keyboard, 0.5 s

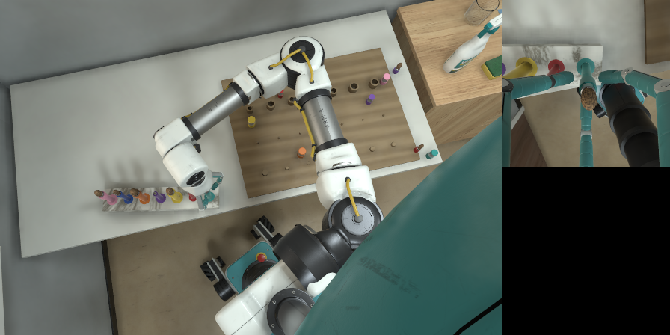R -137 1091 215, 3 100 -1, 88 -3 -47, 36, tips 0 -24 199, 21 12 200, -21 12 199. Base. Camera 1212, 0 97 26, 100 0 0

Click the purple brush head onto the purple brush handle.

> d1 r23
